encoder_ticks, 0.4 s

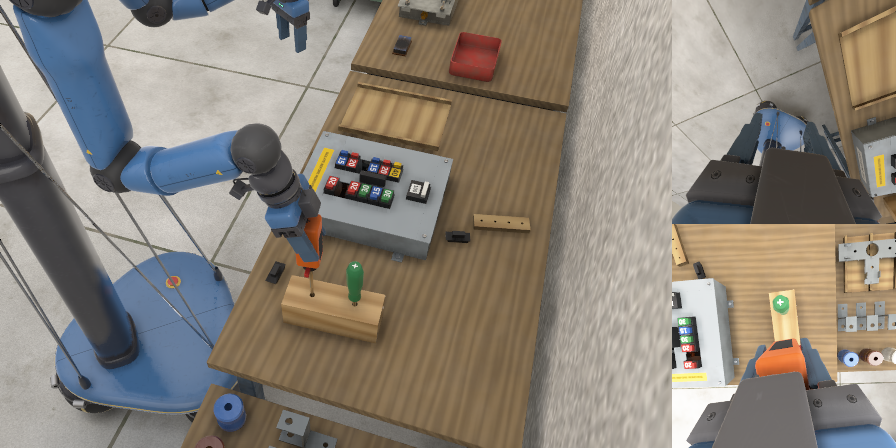R joints 43 -5 128 3 -102 -9, 358 -460 238, 30 -20 -93, -54 -84 1, 46. L joints 0 20 86 0 -106 17, 554 217 166, 0 0 -100, 29 -96 0, 60. Torso joints 845. Base. Camera 150 -1089 1102, 23 59 -78, 93 -37 0
2541,1988,3508,2086,886,1943,46,2050,2273,3025,2048,847,2238,60,845,0,0,2048

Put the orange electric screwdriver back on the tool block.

2541,1979,3497,2086,907,1942,36,2050,2272,3025,2048,847,2238,60,845,0,0,2048
